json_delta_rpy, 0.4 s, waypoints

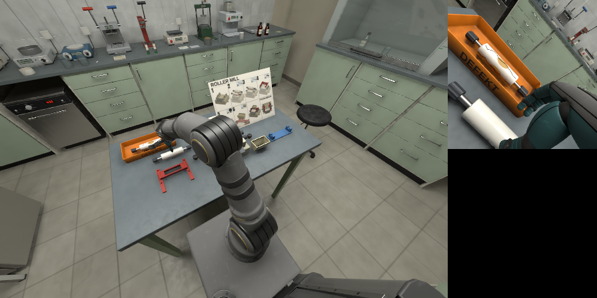R 571 114 79, -1 0 -100, 100 -1 -1, 47, tips 13 9 104, 18 69 106, 3 69 105. Base. Head -29 50. Camera 7 121 642, 56 -32 -76, -49 -87 0

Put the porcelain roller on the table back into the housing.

{"arm": {"position": {"x": 1.8, "y": 0.6, "z": -57.4}, "rotation": {"roll": 0.0, "pitch": -0.2, "yaw": 0.0}, "thumb": {"thumb_x": 0.1, "thumb_y": -0.2, "thumb_z": 0.0}, "index": {"index_x": 0.0, "index_y": 0.1, "index_z": 0.0}, "middle": {"middle_x": 0.0, "middle_y": -0.3, "middle_z": 0.1}}, "head": {"pan": 0.1, "tilt": -0.1}}
